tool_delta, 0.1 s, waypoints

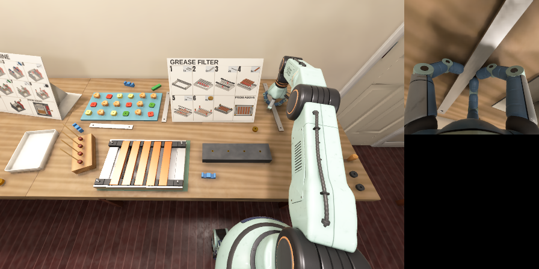R 381 701 639, 0 100 -1, -100 0 -4, 21, tips 0 -24 132, 11 12 128, -11 12 128. Base. Head 0 57. Camera 696, 0 84 54, 100 0 0

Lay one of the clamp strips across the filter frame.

R500500498500499501481t500524485i486483488m513483489 E502499
